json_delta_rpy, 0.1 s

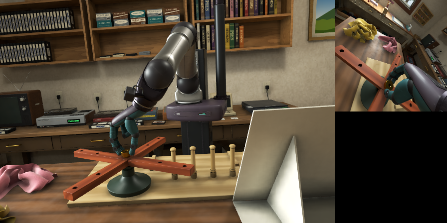R 679 -27 122, 1 0 -100, -8 -100 -1, 21, tips 16 29 124, 24 65 125, 6 65 125, -10 43 56, -22 42 50. Base. Camera 1226 305 348, -92 -34 -19, -33 94 -7

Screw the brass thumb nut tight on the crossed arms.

{"arm": {"position": {"x": 0.8, "y": -0.1, "z": 0.2}, "rotation": {"roll": 0.1, "pitch": -0.1, "yaw": -7.3}, "grip": 0.06}}
